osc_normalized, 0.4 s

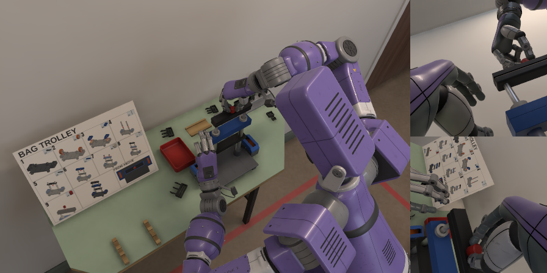R 480 -71 337, 10 -16 -98, 87 49 1, 10, tips 15 33 124, 23 58 125, 6 57 125, -10 43 55. L 507 45 260, 81 -58 1, -1 -2 -100, 42, tips 14 -18 124, 24 -75 126, 6 -75 125, -10 -40 66. Base. Camera 59 634 1223, 37 -49 -79, -77 -63 3

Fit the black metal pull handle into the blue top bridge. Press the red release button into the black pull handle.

[0.000, 0.000, 0.000, 0.000, 0.000, 0.000, 0.77, -0.009, -0.102, 0.031, 0.013, 0.068, 0.024, 0.000, 0.038, 0.012, 0.000, 0.000, 0.000, 0.000, 0.000, 0.000, 0.000, 0.000, 0.000, 0.12, 0.000, 0.000, 0.000, 0.000, 0.000, 0.000, 0.000, 0.000, 0.000, 0.000, 0.000, 0.000, 0.000, 0.000, 0.000]
